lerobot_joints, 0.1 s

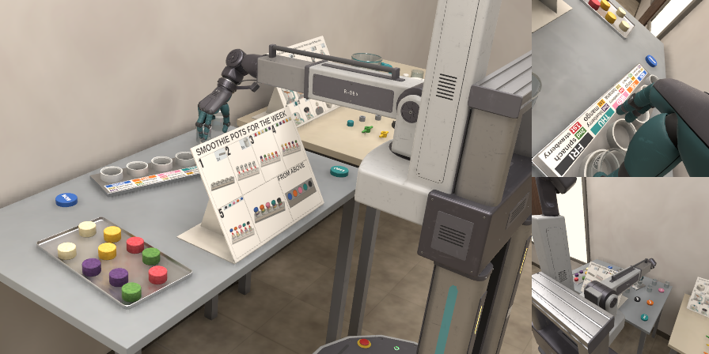R joints 3 86 163 37 -84 -89, 691 77 117, 1 0 -100, 13 99 0, 74, tips 15 3 122, 24 92 122, 6 92 123, -9 31 78, -18 32 70. Torso joints 711. Base. Camera -559 1575 914, 51 -74 -44, -80 -59 6
{"j1.pos": 3.1, "j2.pos": 86.2, "j3.pos": 163.1, "j4.pos": 37.0, "j5.pos": -84.0, "j6.pos": -89.0, "grip.pos": 79, "thumb_x.pos": 15.1, "thumb_y.pos": 2.9, "thumb_z.pos": 121.9, "index_x.pos": 24.1, "index_y.pos": 92.1, "index_z.pos": 122.3, "middle_x.pos": 6.4, "middle_y.pos": 91.7, "middle_z.pos": 123.0, "ring_x.pos": -8.7, "ring_y.pos": 31.2, "ring_z.pos": 78.4, "little_x.pos": -18.1, "little_y.pos": 32.2, "little_z.pos": 70.4, "t1.pos": 710.8, "forward.pos": 0.0, "left.pos": 0.0, "turn_left.pos": 0.0}

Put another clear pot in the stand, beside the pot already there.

{"j1.pos": 2.5, "j2.pos": 85.7, "j3.pos": 138.2, "j4.pos": 37.1, "j5.pos": -84.8, "j6.pos": -89.9, "grip.pos": 80, "thumb_x.pos": 15.2, "thumb_y.pos": 2.7, "thumb_z.pos": 121.9, "index_x.pos": 24.1, "index_y.pos": 92.4, "index_z.pos": 122.8, "middle_x.pos": 6.3, "middle_y.pos": 91.9, "middle_z.pos": 123.0, "ring_x.pos": -8.7, "ring_y.pos": 31.1, "ring_z.pos": 77.8, "little_x.pos": -17.8, "little_y.pos": 32.3, "little_z.pos": 71.0, "t1.pos": 710.8, "forward.pos": 0.1, "left.pos": -0.1, "turn_left.pos": 0.0}
